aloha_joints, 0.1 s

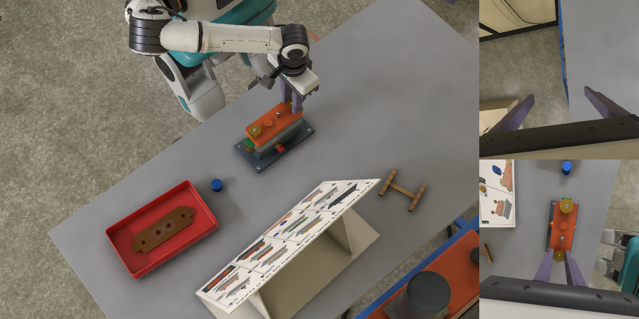R joints 138 23 -126 97 -47 76 147, 438 -118 1043, 0 0 -100, -100 5 0, 27. L joints -35 134 26 72 129 -86 4, 493 453 1059, 0 0 -100, 0 -100 0, 128. Torso joints 330. Base. Camera 1082 -727 2562, -36 24 -90, 65 76 -6
[-0.613, 2.343, 0.450, 1.255, 2.247, -1.497, 0.067, 1.00, 2.405, 0.399, -2.205, 1.695, -0.827, 1.323, 2.564, 0.21, 0.330, 0.000, 0.000, 0.000]

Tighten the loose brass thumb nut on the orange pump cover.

[-0.614, 2.344, 0.450, 1.253, 2.248, -1.498, 0.066, 1.00, 2.401, 0.397, -2.205, 1.696, -0.830, 1.318, 2.560, 0.32, 0.330, 0.000, 0.000, 0.000]
